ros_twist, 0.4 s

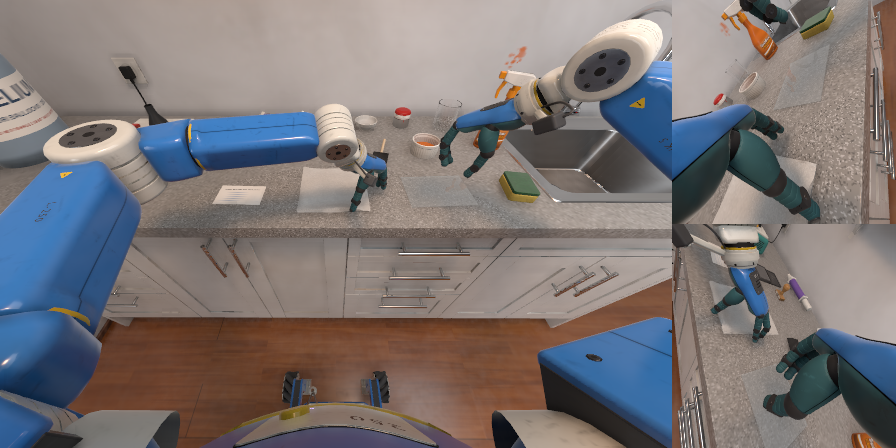R 529 -255 1056, 0 0 -100, 81 59 0, 35, tips 15 22 124, 21 71 125, 4 72 125. L 560 -84 946, 0 -1 -100, -73 69 -1, 96, tips 15 12 123, 21 -106 124, 4 -106 125. Base. Head 0 49. Camera 132 -2 1326, 66 0 -75, 0 -100 0

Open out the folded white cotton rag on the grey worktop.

right_twist: {linear: {x: 0.000, y: 0.000, z: 0.000}, angular: {x: 0.00, y: 0.00, z: 0.00}}
right_gripper: {position: 0.034}
right_thumb: {thumb_x: 0.000, thumb_y: 0.000, thumb_z: 0.000}
right_index: {index_x: 0.000, index_y: 0.000, index_z: 0.000}
right_middle: {middle_x: 0.000, middle_y: 0.000, middle_z: 0.000}
left_twist: {linear: {x: 0.025, y: 0.034, z: 0.004}, angular: {x: 0.00, y: -0.01, z: 0.60}}
left_gripper: {position: 0.096}
left_thumb: {thumb_x: 0.000, thumb_y: 0.000, thumb_z: 0.000}
left_index: {index_x: 0.000, index_y: 0.000, index_z: 0.000}
left_middle: {middle_x: 0.000, middle_y: 0.000, middle_z: 0.000}
cmd_vel: {linear: {x: 0.000, y: 0.000}, angular: {z: 0.000}}
head: {pan: 0.00, tilt: 0.00}
